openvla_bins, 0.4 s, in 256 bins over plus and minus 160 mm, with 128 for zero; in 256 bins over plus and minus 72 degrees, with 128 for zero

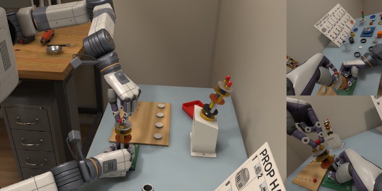R -60 160 949, 15 -15 98, 99 -4 -16, 8, tips 22 30 124, 17 63 125, 6 43 72, -10 40 65, -21 39 58. L -63 68 881, -5 91 42, -77 -30 56, 0, tips 15 -35 124, 16 -57 126, 7 -44 65, -9 -41 58, -21 -40 53. Base. Camera 1475, 1 -87 -50

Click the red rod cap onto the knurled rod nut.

128 128 128 128 128 128 22 128 128 128 128 128 128 128 128 128 128 128 128 128 128 128 129 127 129 111 120 142 1 128 128 128 128 128 128 128 128 128 127 128 127 128 128 128 128 128 128
